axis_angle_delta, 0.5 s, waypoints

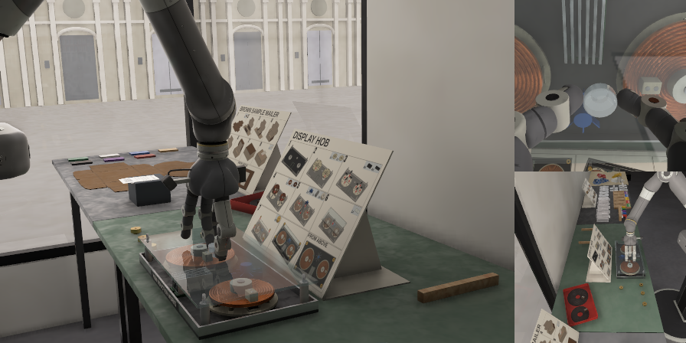R 471 -191 934, 0 5 -100, 10 99 5, 31, tips 0 -28 176, 30 101 174, 0 26 178, -30 95 176. Base. Camera -5 -1200 1292, 49 85 -19, 86 -50 -4

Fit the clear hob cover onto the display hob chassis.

position: 0.1 0.0 0.0; rotation: -0.08 1.00 0.04 0.4; gripper: 3.7; thumb: 0.0 -0.3 0.0; index: 0.0 0.7 -0.4; middle: 0.0 0.3 0.0; ring: 0.0 0.9 -0.4
base: 0.0 0.0 0.0
